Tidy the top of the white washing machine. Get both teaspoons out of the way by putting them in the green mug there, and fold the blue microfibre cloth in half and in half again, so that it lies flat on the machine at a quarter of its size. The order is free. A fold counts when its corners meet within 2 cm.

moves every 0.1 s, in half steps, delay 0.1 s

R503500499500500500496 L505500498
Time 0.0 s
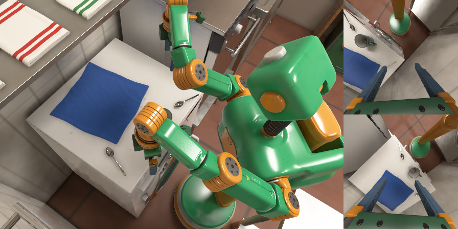C560 R507665404500600500522500402080e519630360 L494671317501600500522500402080e535634296

R502522512503496493500e495504502
R500554532507490483495e492510503 L505502498
R501576541512484477500e483522504
R508584540512482475496
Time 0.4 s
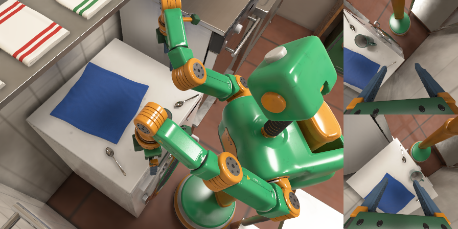C560 R507673408508600503527501404071e518631360 L495671317501600500522500402080e535634297

R520584532514482475500
R533582524514482475496
R546580514514482475500
R553578506512482475496
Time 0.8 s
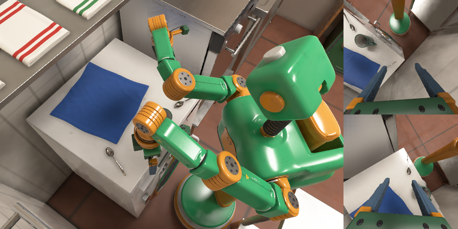C560 R511691415526596514540502408063e513641359 L494671317501600500522500402080e535635297

R561576499512484475500
R565572494512484477497e506556453
R565560489510486480500e512542460
R556544488509492484500e514526465
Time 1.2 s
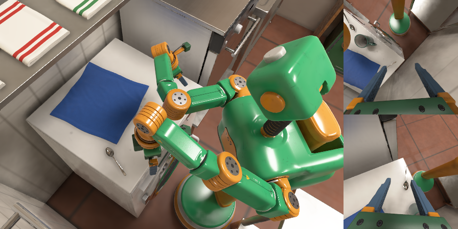C560 R523708414540588525551502414056e512653350 L494671317501600500522500402080e535635297

R552536489506494485500e516474483
R540530490504494489500e513452494
R520516493502494494500e509470499
hold
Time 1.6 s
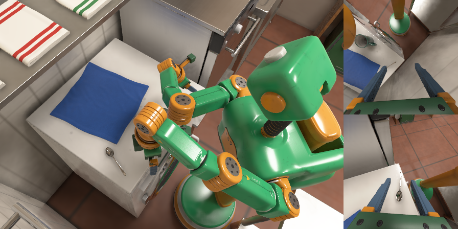C560 R532715412546583531555500417056e515651345 L495671317501600500522500402080e535634297

hold
hold
hold
hold
R505498498
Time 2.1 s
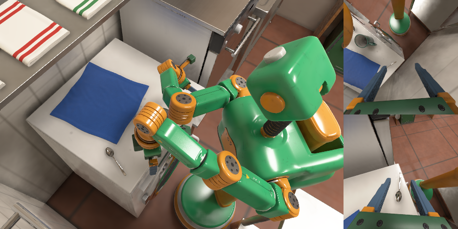C560 R532715412546583531556500417056e516649345 L494671317501600500522500402080e536635298

R506498496
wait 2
R503500499
hold
R503508499 L505508498e499506493
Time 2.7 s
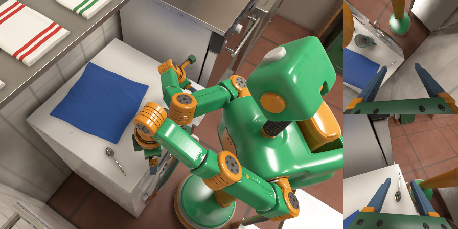C560 R533715412546583531556500417056e516649345 L494671317501600500522500402080e536635298

R503522499e499522502 L505524498e499522493
R503538499e499538502 L505540498e497536490
R501546498e497546501 L505548498e498542484
R501548498e497546501 L503548497e497542486
